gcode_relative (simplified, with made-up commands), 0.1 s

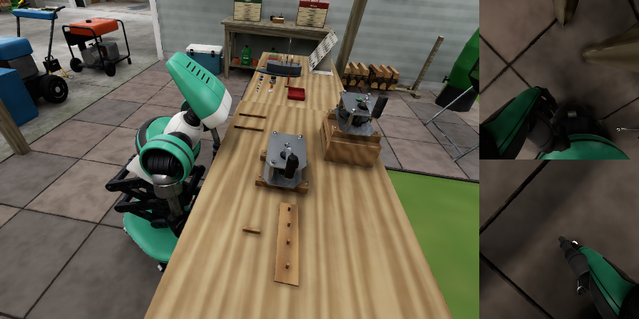R 379 -138 84, 4 75 -66, 18 -66 -73, 27, tips 55 104 74, 26 141 101, 4 151 106, -17 145 97, -40 123 85. L 179 376 271, 0 -88 -47, 0 -47 88, 21, tips 17 -22 107, 17 -72 108, 6 -44 74, -10 -40 66, -22 -39 59. Base. Camera 523 -846 1447, -12 77 -62, 98 19 5

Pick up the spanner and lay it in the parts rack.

T1 G91 G1 X-0.2 Y0.4 Z-0.7 A0.0 B0.0 C0.0 S27.5
T2 G91 G1 X0.0 Y0.0 Z0.0 A0.0 B0.0 C0.0 S20.7
